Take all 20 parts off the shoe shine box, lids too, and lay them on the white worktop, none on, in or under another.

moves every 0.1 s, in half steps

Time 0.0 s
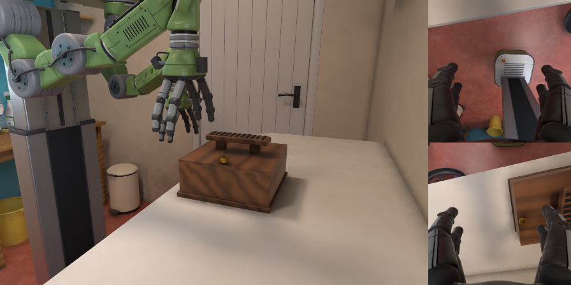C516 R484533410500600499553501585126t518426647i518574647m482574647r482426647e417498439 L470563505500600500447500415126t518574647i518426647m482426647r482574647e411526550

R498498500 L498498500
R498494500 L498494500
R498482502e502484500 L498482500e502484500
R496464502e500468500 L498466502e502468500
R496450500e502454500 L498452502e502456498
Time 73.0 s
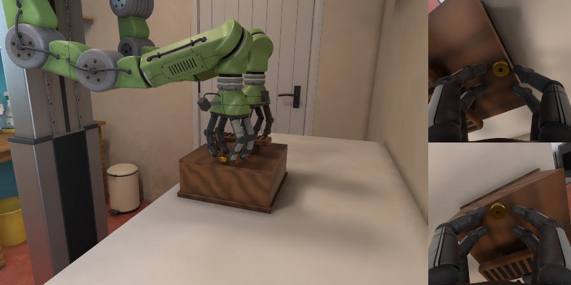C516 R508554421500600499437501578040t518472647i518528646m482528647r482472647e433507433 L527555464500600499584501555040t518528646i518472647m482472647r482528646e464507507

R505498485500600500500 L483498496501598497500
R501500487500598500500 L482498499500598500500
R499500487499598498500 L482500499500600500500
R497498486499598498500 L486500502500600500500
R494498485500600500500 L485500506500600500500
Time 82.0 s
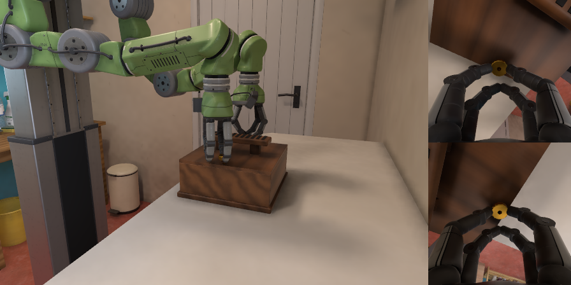C516 R500554417500600501518501402018t519484646i518518646m482506646r482496646e424497433 L524555471500600500400500492018t518516646i518482646m482497646r482507646e462519510

R497494499500490500500 L498494501500488500500t500480490i499528486m500529481r500471482
R498492501 L500492500t500479490i499530486m500530480r500470481
Lt500481491i499527487m500528482r500472483
R498498501500500500500 Lt500483493i499524490m500525485r500475486
Lt500481491i499527487m500528482r500472483
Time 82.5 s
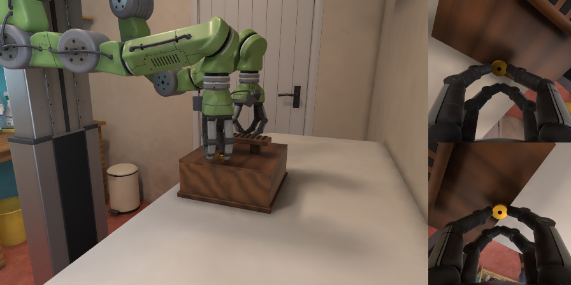C516 R500553417500600501523501403018t519484646i518518646m482506646r482496646e424497432 L524554471500600500401500487018t518516646i518482646m482497646r482507646e462518509

Lt500478490i499530486m500530480r500469481
Li499530486
Li499530486
Li499530486
Li499529486
R496498502 Lt501478489i499529485
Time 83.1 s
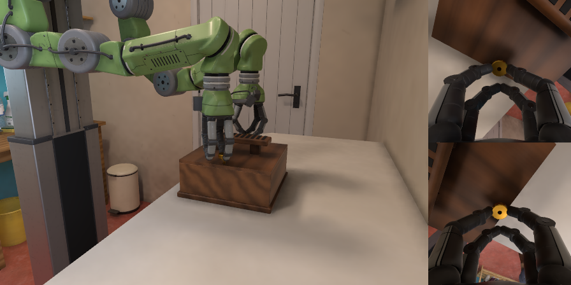C516 R500553417500600501523501403018t519484646i518518646m482506646r482496646e424497432 L524554471500600500401500487018t518516646i518482646m482497646r482507646e463518509

R498496501 L498494501
R498492501 L498492501
R498492501 L498490501
R498492501 L498490501
R498492501 L498492501t500480491i499527487m500528482r500472483
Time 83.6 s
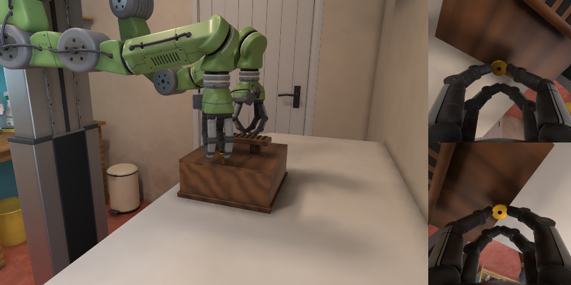C516 R500552417500600501523501403018t519484646i518518646m482506646r482496646e424496432 L525552471500600500401500487018t519516646i518482646m482497646r482507646e463517509

R498490501 L496492502t500487495i499518493m500520489r500481490
R498490501 L496492502t500491496i499513495m500515492r500486493
R498492501 L496492502i499513495
Li499513495r500485493
Li499514495
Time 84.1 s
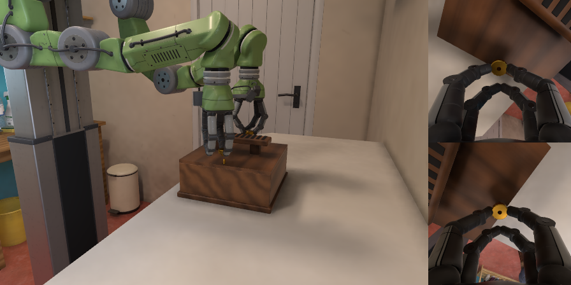C516 R500551417500600501523501403018t519484646i518518646m482506646r482496646e424495432 L524551471500600500401500487019t519516646i518481646m482497646r482508646e463516509

hold
hold
R485496495500514500500e493510499 L497494514500510500500e495488509
R471492488500532500500 L496490532500524500500
R458490483500548500500e473518498 L496490547500536500500e483478527
R451490481500558500500e471526497 L494492554500544500500t499489496i500515494m500516491r500483492e480474530
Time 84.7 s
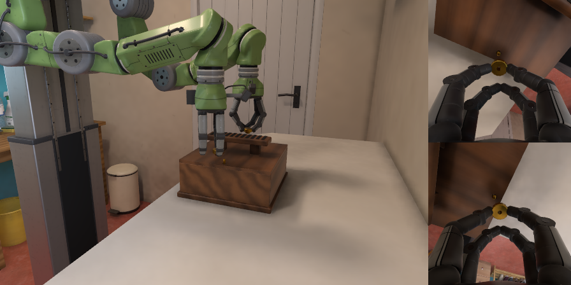C516 R495550414500600501502501400018t519484646i518518646m482506646r482496646e420498432 L524550477500600500400500502019t519516646i518481646m482497646r482508646e460513513

R454492482500564500500 L491494551500550500500t499487495i500519493m500519489r500480490
R457498485500566500500 L490498545500556500500t500485494i500522491m500522487r500477488
R462504485501566502500 L489502541500558500500t500483492i500525489m500525484r500474485
R463506485499566503500 L489506541500558500500t500481491i500528487m500528482r500471483e477490522
R462506485499564503500 L488506544500556500500t500479490i500531485m500530480r500469481
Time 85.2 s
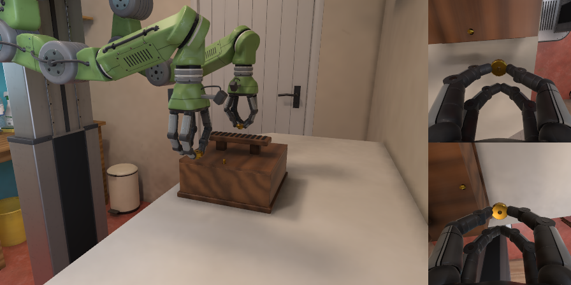C516 R484550410500600501445501417018t519484646i518518646m482506646r482496646e412503432 L521550489500600499414501551018t518516645i518481646m482497646r482507646e454510519

R461506488500564500500 L484506545500556500500
R461506490500564500500 L483506544502556499500
R464508491500564500500 L484508539502558499500
R466510490500564500500i501471485 L488514533502558499500
R468514491501566502500i501471485 L489520531500556500500
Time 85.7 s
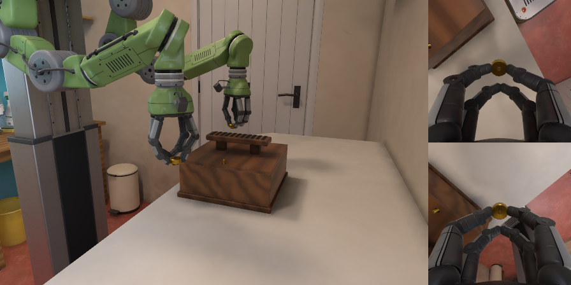C516 R475552407501600501407501462018t519484646i518518646m482506646r482496646e405508434 L518553500500600499452501588018t518516646i518482646m482497646r482507646e447509524

R473520492499566503500i501471485 L487528527500556500500
R474528494498566501500i501471485 L485540521502556499500
R476542495500564500500i501471485 L484550513502554499500
R481554497500562500500i501471485 L484554504500550500500
R488564498500562500500i501471485 L487556499500548500500
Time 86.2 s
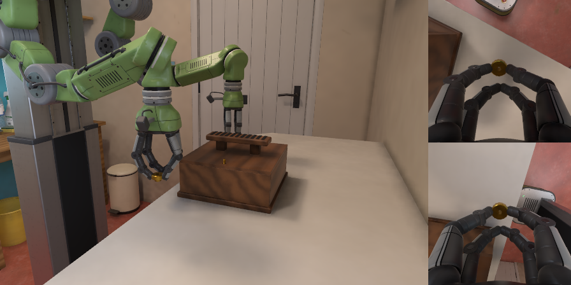C516 R469561405501600500402501522018t519484646i518518646m482506646r482496646e400516435 L514564505500600499500501600018t518516646i518482646m482497646r482507646e442513527

R496568500500560500500i501471485 L490554496500544500500
R496562502500552500500i501471485 L492550497500540500500
R496552502500544500500i501471485 L493544499500534500500
R494538502500534500500i501471485 L492532501499526498500
R496524502497524499500i501471485 L490522502499518498500
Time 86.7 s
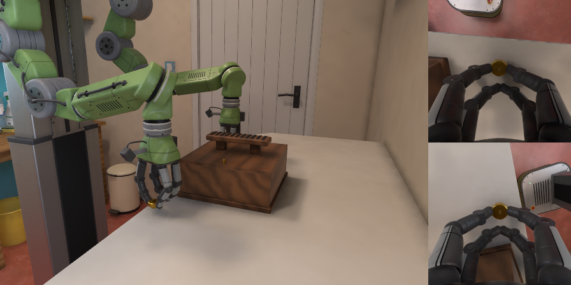C516 R468577405500600500422500562018t519484646i518518646m482506646r482496646e398524436 L513577504499600500534501594018t518515646i518482646m482497646r482507646e440516527

R496510502497512499500i501471485 L492510501t500485494i500522491m500523487r500477488
Ri501471485 Lt500491497i500513495m500514493r500485493
R498500501i501471485 L500498500500500500500
Ri501471485
Ri501471485 Lm500515492
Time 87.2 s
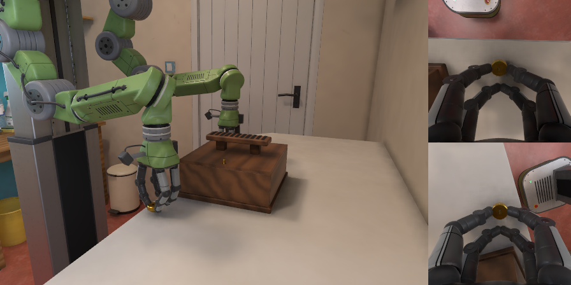C516 R468579405500600499425501566018t519484646i518518646m482506646r482496646e398525436 L512578505500600500538500593019t518516646i518481646m482497646r482507646e439517527

Ri501471486
Ri501471486
R498500501502502499500i501471485 L496500502
R499502503i501471485 L498504501
R499504503500500500500i501471486 L498506501
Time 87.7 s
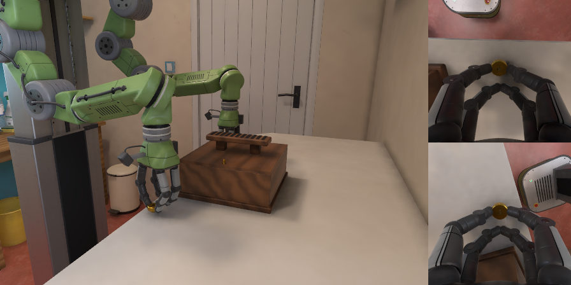C516 R468579405500600500426500567018t519484646i518518646m482506646r482496646e398525436 L512579505500600500538501593019t518516646i518481646m482497646r482507646e439517527

R499506503i501471486 L501506502
R498506501i501471486 L499504503
R498506501i501471486 L499504503
R498504501i501471486 L498506501
R498504501i501471486 L498506501
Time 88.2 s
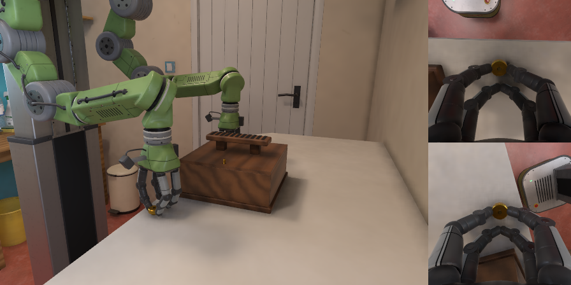C516 R468581406500600500426500567018t519484646i518518646m482506646r482496646e398525436 L512581505500600500538500593019t518516646i518481646m482497646r482507646e439518527

R498504501i501471486 L497504499
R498498501i501471485 L498498501
R498496501i501471485 L498496501t500489495i500515495m500517491r500483492
Ri501471485
Ri502471485
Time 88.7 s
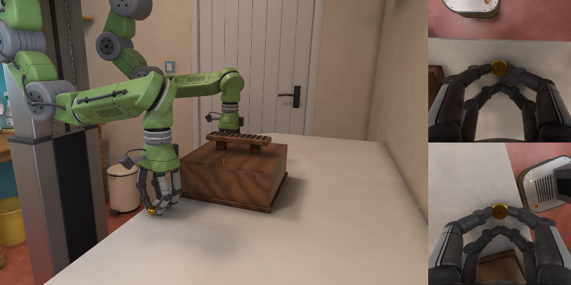C516 R468581406500600500426500567018t519484646i518518646m482506646r482496646e398525436 L512581505500600500538500593019t518516646i518481646m482497646r482507646e439518527

Ri502471486
Ri502471486
Ri501472487m500472483r500530481 Lt500490497i500515495m500516492r500484493
R498496501t500511496i501486495m500486493r500515492 L498496501t500495499i500507498m500508497r500492497
Rt500499500i500499500m500499500r500501500 Lt500500499i500500501m500500501r500499500
Ri500501500m500501500r500499500 Lt500501499i500499500m500499500r500501500
